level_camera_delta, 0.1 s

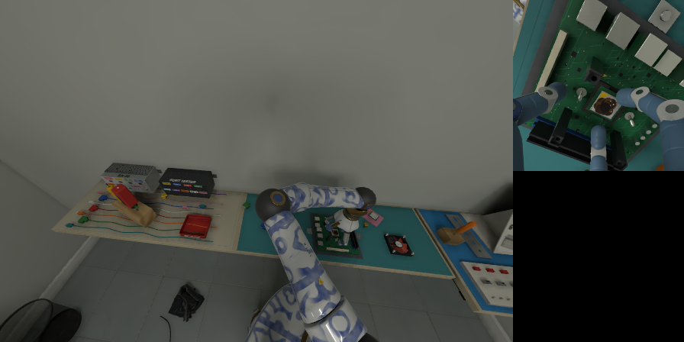R 352 718 337, 0 100 0, 11 0 99, 55, tips 0 -45 147, 26 15 147, -27 16 146. Base. Head 25 45. Camera 754, 0 71 71, 100 0 0

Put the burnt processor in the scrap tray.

R500507499500500500499t500500500i500500500m500500500 B500500500
